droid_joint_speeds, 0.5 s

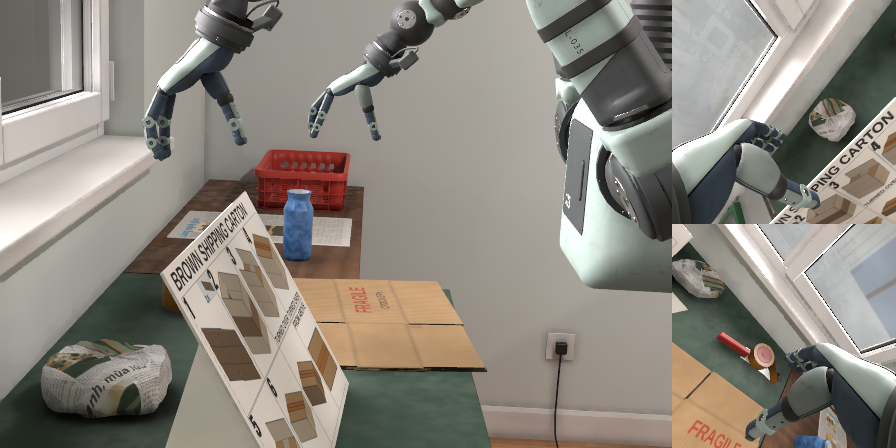R joints 170 -3 -42 121 -33 -18 -19, 436 -355 1072, 0 0 -100, 100 0 0, 81, tips 13 -10 103, 18 89 104, 3 89 105, -11 90 102. L joints 150 1 23 77 28 -47 -9, 574 121 1114, -22 1 -98, -98 2 22, 76, tips 13 5 104, 18 -83 105, 3 -84 105, -11 -84 102. Torso joints 682. Base. Camera 354 1228 1274, 6 -97 -22, -100 -7 4

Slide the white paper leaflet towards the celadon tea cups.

[0.01, 0.00, 0.00, 0.01, 0.00, 0.00, 0.00, 0.00, 0.000, 0.000, 0.000, 0.000, 0.000, 0.000, 0.000, 0.000, 0.000, 0.000, 0.000, 0.000, -0.19, 0.04, -0.09, -0.02, -0.03, -0.19, -0.10, 0.43, 0.001, -0.037, -0.003, 0.000, 0.025, -0.001, 0.000, 0.018, 0.000, 0.000, 0.024, 0.000, 0.000, 0.000, 0.000, 0.000]
